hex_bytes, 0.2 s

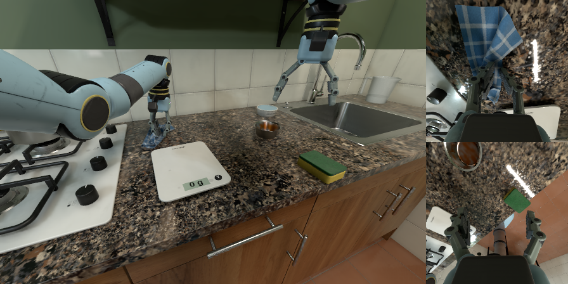R 228 119 431, 0 100 0, 91 0 -41, 104. L -195 278 574, -10 100 0, 100 10 2, 12. Head 24 29. Camera 289, 0 48 88, 100 0 0

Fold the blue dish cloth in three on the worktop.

8008028008008008010028037768077C68098008E3800800
